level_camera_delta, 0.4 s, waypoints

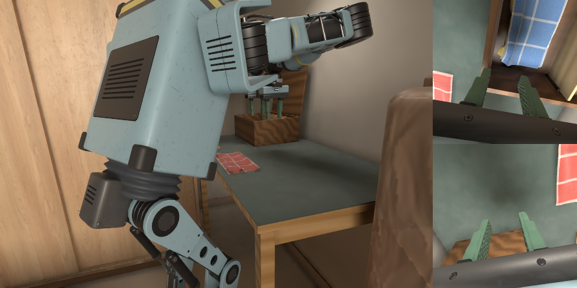R 234 131 959, 0 100 0, -97 0 -23, 42. L 194 134 1119, 0 100 1, 97 0 24, 42. Base. Camera 1073, -1 24 97, 100 6 0

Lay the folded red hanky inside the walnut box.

R466522411494500499500 L466521412499500500500 B500500500
